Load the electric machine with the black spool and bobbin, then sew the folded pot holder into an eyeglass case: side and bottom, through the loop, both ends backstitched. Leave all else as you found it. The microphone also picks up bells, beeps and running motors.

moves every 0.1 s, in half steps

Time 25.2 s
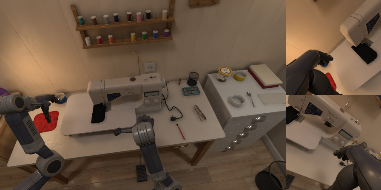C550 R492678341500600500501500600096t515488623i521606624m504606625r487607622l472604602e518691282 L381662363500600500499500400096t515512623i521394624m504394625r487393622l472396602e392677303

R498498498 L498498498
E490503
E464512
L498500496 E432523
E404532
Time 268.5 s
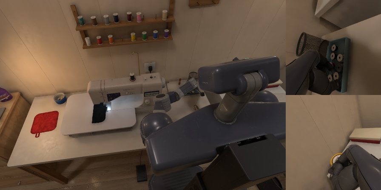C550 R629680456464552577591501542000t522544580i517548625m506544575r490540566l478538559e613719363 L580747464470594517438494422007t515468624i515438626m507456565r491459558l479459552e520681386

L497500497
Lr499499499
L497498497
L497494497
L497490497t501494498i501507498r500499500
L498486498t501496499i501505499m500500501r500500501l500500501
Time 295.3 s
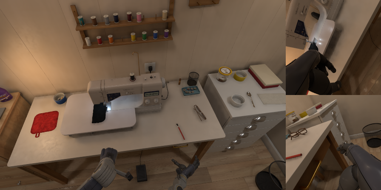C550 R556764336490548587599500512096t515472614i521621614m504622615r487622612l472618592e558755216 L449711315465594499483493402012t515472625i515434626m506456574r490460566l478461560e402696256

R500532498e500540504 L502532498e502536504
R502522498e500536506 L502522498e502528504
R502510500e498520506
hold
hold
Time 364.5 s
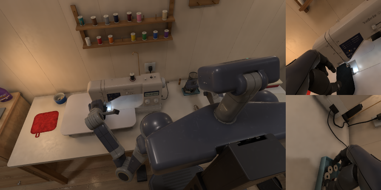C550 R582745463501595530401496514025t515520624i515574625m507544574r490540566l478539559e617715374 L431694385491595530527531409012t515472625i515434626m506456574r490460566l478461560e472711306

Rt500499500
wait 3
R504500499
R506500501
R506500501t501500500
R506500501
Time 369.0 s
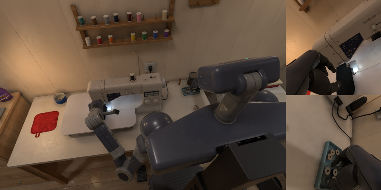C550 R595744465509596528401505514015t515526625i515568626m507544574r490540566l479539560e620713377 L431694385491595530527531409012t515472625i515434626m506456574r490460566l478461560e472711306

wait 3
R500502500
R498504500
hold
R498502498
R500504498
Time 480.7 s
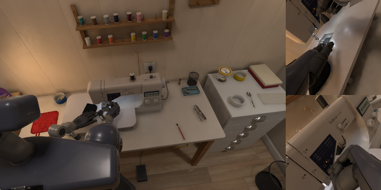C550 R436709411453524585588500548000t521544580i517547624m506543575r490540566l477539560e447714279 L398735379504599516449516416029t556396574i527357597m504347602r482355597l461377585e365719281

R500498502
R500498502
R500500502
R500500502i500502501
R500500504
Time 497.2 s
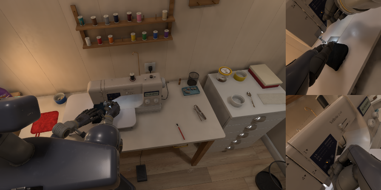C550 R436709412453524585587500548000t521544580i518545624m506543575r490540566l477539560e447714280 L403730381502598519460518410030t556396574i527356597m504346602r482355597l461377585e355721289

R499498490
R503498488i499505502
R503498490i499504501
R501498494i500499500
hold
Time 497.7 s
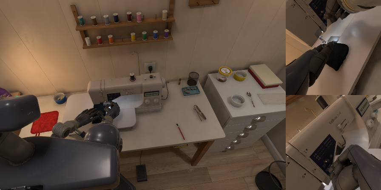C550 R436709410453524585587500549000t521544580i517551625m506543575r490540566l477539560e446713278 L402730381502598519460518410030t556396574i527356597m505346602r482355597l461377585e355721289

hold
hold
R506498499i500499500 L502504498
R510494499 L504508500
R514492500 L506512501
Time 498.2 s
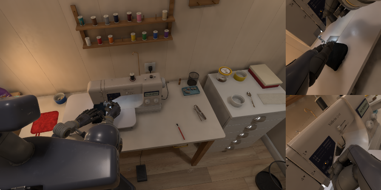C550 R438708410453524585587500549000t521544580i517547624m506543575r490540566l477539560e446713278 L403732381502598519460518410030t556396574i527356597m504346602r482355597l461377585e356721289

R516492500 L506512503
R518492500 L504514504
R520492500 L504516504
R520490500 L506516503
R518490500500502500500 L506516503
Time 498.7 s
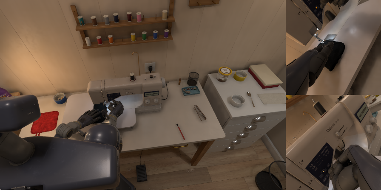C550 R443706411453524585587500548000t521544580i517547624m506543575r490540566l477539560e449714279 L404736383502598519460518410030t556396574i527356597m505346602r482355597l461377585e356721288

R516494500 L506512503
R512494497 L504510502
R506496497
hold
hold
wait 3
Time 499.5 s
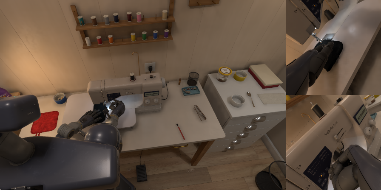C550 R445706411453524585588500548000t521544580i517547624m506543575r490540566l477539560e449714279 L405738383502598519460518410030t556396574i527356597m505346602r482355597l461377585e356721288

R500498498 L502498498
hold
hold
hold
R500498504
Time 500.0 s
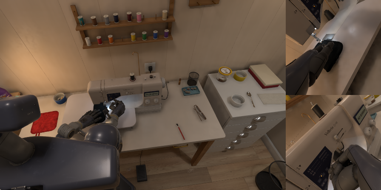C550 R445705411453524585588500548000t521544580i517547624m506543575r490540566l477539560e449714279 L405738383502598519460518410030t556396574i527356597m504346602r482355597l461377585e356721289

R499498508
R499500510
R499498510
R499498506
L498498500
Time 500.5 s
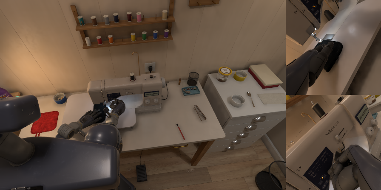C550 R445705413454524585588500548000t521544580i518545624m506543575r490540566l477539560e450716282 L405738383502598519460518410030t556396574i527356597m505346602r482355597l461377585e356721289

R498498498
R499498492i499504501
R500500486i499504501
R500500484
Ri500502501
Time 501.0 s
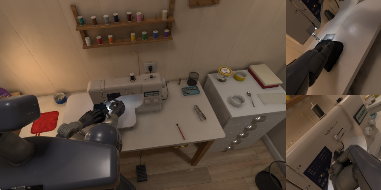C550 R445705411453524585588500548000t521544580i517547624m506543575r490540566l477539560e449714279 L405738384502598519460518410030t556396574i527356597m504346602r482355597l461377585e355721289

hold
hold
L500500498
L500502498
L500504498
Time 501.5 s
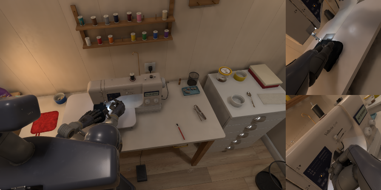C550 R445705411453524585588500548000t521544580i517548625m506543575r490540566l477539560e449714279 L405738384502598519460518410030t556396574i527356597m504346602r482355597l461377585e356721289

L500504498
L500504498
L500506498
L498506498m500501501
L494506497
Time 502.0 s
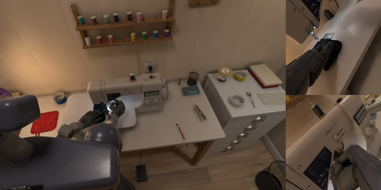C550 R445705410453524585588500548000t521544580i517548625m506543575r490540566l477539560e449714279 L405739384503598519460519410031t556396574i527356596m505345600r482355597l461377585e358721287

L490504497m500502503
L488504497i500501501m500503503
L486504496m499504504
L484504496m499504504
L482504496i500502502m499504505
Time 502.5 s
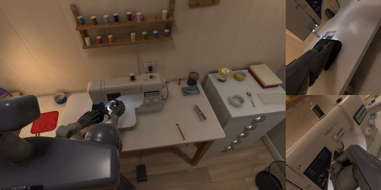C550 R445705410453524585588500548000t521544580i517548625m506543575r490540566l477539560e449714279 L402740383503598520460520411031t556396574i527356596m505345599r482355597l461377585e361720283

L480504496m499505505
L480504496m499505506
L478506496
L476506495m499505506
L476506495i500502502
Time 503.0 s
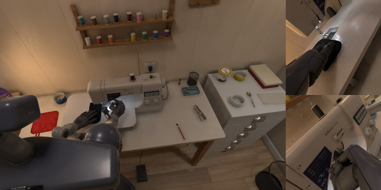C550 R445705410453524585588500548000t521544580i517548625m506543575r490540566l477539560e449714279 L396740383503598521460520411030t556396574i527356596m505345600r482355597l461377585e365719279

L478506496
L480506496m499506507
L483506494
L482506496m499507507
L484506496
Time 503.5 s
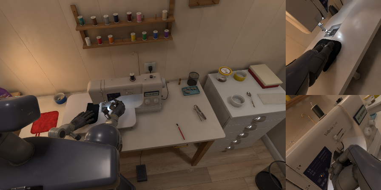C550 R445705410453524585588500548000t521544580i517548625m506543575r490540566l477539560e449714279 L392740382503598521460521411030t556396574i526357596m505346601r482355597l461377585e367718276

L484506496i501502503m499507507
L486506496
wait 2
Lm499507507
hold
L500498498500500500500i500501501
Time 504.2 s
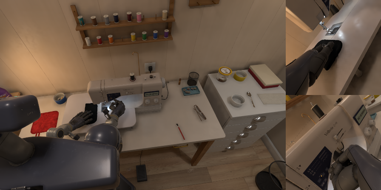C550 R445705410453524585588500548000t521544580i517548625m506543575r490540566l477539560e449714279 L390740382503598521460521411029t556396574i527357597m504347601r482355597l461377585e367718276

L498494498498500502500m499506507
L496490496494500503500
L496484496i500499499
L500480498m500502503
L500478498i500499499m501500500
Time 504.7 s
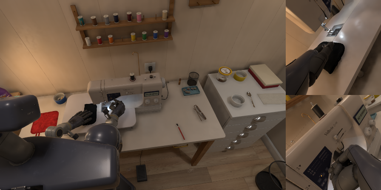C550 R445705411453524585588500548000t521544580i517548625m506543575r490540566l477539560e449714279 L390737382502598520460519411027t556396574i527357598m503352608r482355597l461377585e365719278

L498476496m501496496
L487482492500502500500
L477492489500504500500m500496496
L470494485500504500500m500497496
L466492480500506500500
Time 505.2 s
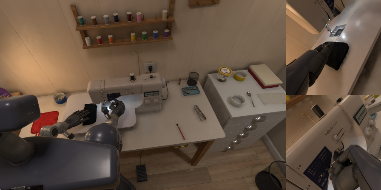C550 R445705411453524585588500548000t521544580i517548625m506543575r490540566l477539560e449714279 L386733380503598519458519411029t556396574i527356597m504347603r482355597l461377585e366718278

L462490476500508500500
L458490475500508500500m500498498
L455492475498508500500
L452492477498508500500m500498497
L458492479500508500500
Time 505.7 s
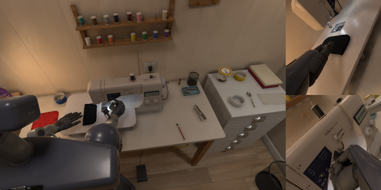C550 R445705410453524585588500548000t521544580i517548625m506543575r490540566l477539560e449714279 L375730374504598519451519415030t556396574i527356597m504346601r482355597l461377585e371717275

L464490480500506500500m500501501
L470492483498504500500
L475494485500504500500
L485496490
hold
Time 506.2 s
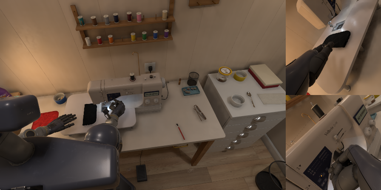C550 R445705410453524585588500548000t521544580i517548625m506543575r490540566l477539560e449714279 L366728369506598519447519417030t556396574i527356597m504346602r482355597l461377585e372717276

hold
hold
R502498482498498498500
R504496466494496495500
R506494464494494495500
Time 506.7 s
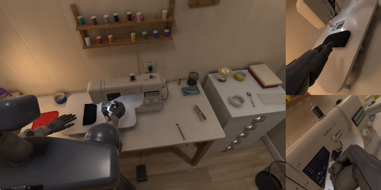C550 R446705407453527584587500549000t521544580i517548625m506543575r490540566l477539560e450713275 L366728369505598519447519417030t556396574i527356597m504346602r482355597l461377585e372717276

R509492469494494495500
R513492475494494495500
R514490481492494495500
R517490488491494493500
R521486492491492491500
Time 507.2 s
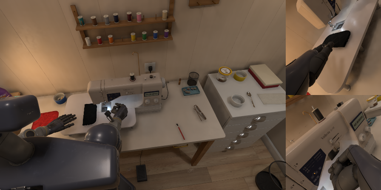C550 R450703401449536578584498555000t521544580i517548625m506543575r490540566l477539560e456711272 L366728369505598519447519417030t556396574i527356597m504346602r482355597l461377585e372717276

R525484493489490491500
R527480493489490491500
R531476495489488491500
R535474496487488491500
R534472498487488491500
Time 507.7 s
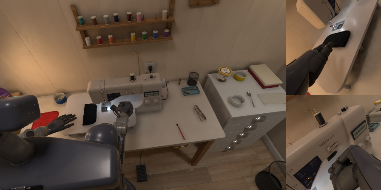C550 R458698399445549568577498564000t521544580i517548625m506543575r490540566l477539560e461715279 L366728369505598519447519417030t556396574i527356597m504346602r482355597l461377585e372717276

R534470500489490491500
R534470502491490491500
R538466500491492493500
R540462500491492493500
R540456502491492493500
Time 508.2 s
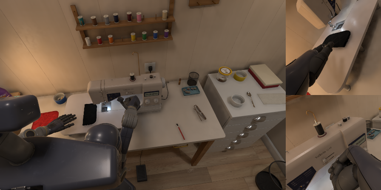C550 R467690400444558559571498570000t521544580i517548625m506543575r490540566l477539560e457721304 L366728369505598519447519417030t556396574i527356597m504346602r482355597l461377585e372717276

R540454506491492493500
R542456507491492493500
R541456509489492493500
R541454511489490491500
R541456511491490491500
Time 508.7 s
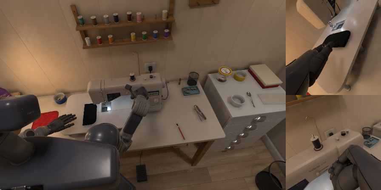C550 R480677403444567548565499576000t521544580i517548625m506543575r490540566l477539560e462714342 L366728369505598519447519417030t556396574i527356597m504346602r482355597l461377585e372717276

R541458511493492493500e563456565
R538460516493494493500e587464532
R540462523493494493500e595466513
R541464527492494495500e583462511
R539464528494494495500e567458515
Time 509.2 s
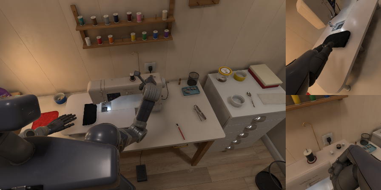C550 R492667409445574539559502580000t521544580i517548625m506543575r490540566l477539560e484703352 L366728369505598519447519417030t556396574i527356597m504346602r482355597l461377585e372716276

R535468532494494495500e555460516
R530472534494496495500e549462511
R527476533496496496500e546466505
R525482531496496496500e542468499
R521488530496496496500e537472496
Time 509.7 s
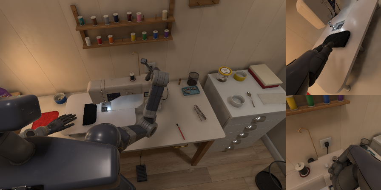C550 R499661417447578532556504583000t521544580i517548625m506543575r490540566l477539560e498693355 L366728369505598519447519417030t556396574i527356597m504346602r482355597l461377585e372717276

R517494528496496496500e529478495
R513500528e516484500
R513504528498498498500
R511508525498498498500
R509512525498498498500
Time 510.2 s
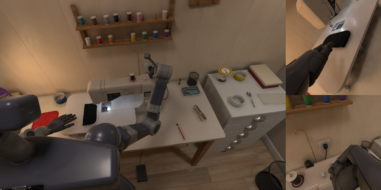C550 R504662426448580528553505584000t521544580i517548625m506543575r490540566l477539560e502688355 L366728369505598519447519417030t556396574i527356597m504346602r482355597l461377585e372717276

R507514525
R507514525500500498500
R507518527498498498500
R505518525498498498500
R501510512
